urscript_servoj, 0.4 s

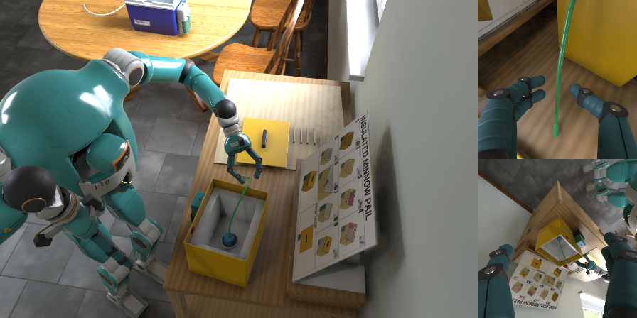R joints 95 75 -43 103 117 -102 -100, 404 -206 1223, 11 29 -95, -94 35 0, 126, tips 0 -75 146, 12 74 147, -12 74 147. L joints 0 57 -2 124 -120 47 -101, 439 288 892, 67 -43 -61, -60 -79 -10, 34, tips 0 26 146, 12 -25 146, -12 -25 146. Torso joints 484. Base. Camera 834 -400 1942, -34 54 -77, 84 54 0
servoj([1.6563, 1.3120, -0.7436, 1.8021, 2.0398, -1.7847, -1.7370]) # right
rq_move(0) # right
set_thumb([0.000, -0.075, 0.146]) # right
set_index([0.012, 0.074, 0.147]) # right
set_middle([-0.012, 0.074, 0.147]) # right
servoj([0.0081, 0.9933, -0.0408, 2.1604, -2.0942, 0.8224, -1.7676]) # left
rq_move(187) # left
set_thumb([0.000, 0.026, 0.146]) # left
set_index([0.012, -0.025, 0.146]) # left
set_middle([-0.012, -0.025, 0.146]) # left
set_torso([0.484])
set_base([0.000, 0.000, 0.0000])

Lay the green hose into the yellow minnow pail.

servoj([0.0063, 0.9938, -0.0397, 2.1615, -2.0945, 0.8230, -1.7665]) # left
rq_move(207) # left
set_thumb([0.000, 0.021, 0.146]) # left
set_index([0.012, -0.020, 0.146]) # left
set_middle([-0.012, -0.020, 0.146]) # left
set_base([0.000, 0.000, 0.0002])
